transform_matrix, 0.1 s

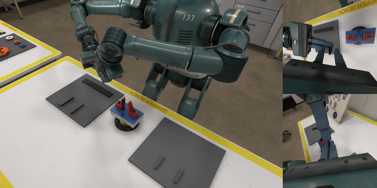R 441 -98 1002, 34 80 -50, 92 -39 0, 4. L 449 -79 1034, -19 -46 -87, 34 80 -50, 30. Base. Camera 825 345 1459, -60 -42 -68, -59 80 3
right matrix: 0.195 0.921 0.336 0.441 0.460 -0.389 0.799 -0.098 0.866 -0.002 -0.499 1.002; gripper: 0.004
left matrix: -0.920 0.341 -0.194 0.449 0.392 0.798 -0.459 -0.079 -0.002 -0.498 -0.867 1.034; gripper: 0.030
base: 0.000 0.000 0.000

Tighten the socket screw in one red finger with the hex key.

right matrix: 0.195 0.921 0.336 0.441 0.459 -0.389 0.799 -0.098 0.867 -0.002 -0.499 1.002; gripper: 0.000
left matrix: -0.920 0.341 -0.194 0.448 0.392 0.798 -0.459 -0.080 -0.002 -0.498 -0.867 1.033; gripper: 0.000
